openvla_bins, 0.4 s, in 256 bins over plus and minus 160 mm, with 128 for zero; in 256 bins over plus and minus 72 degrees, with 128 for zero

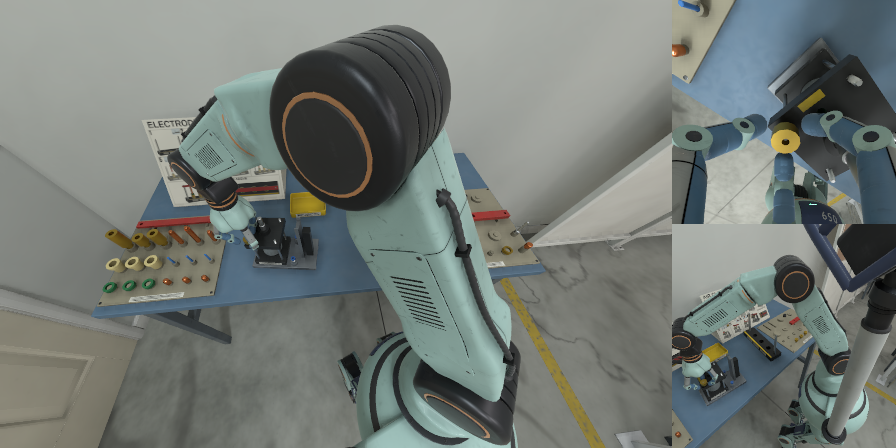R -239 39 601, 0 59 81, 97 -21 15, 35, tips 0 -25 146, 22 13 146, -22 13 147. Base. Head -24 54. Camera 1520, 0 -58 -81

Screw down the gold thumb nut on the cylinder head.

128 128 128 128 133 135 59 128 129 129 128 127 129 129 127 128 128 128 128 128 128
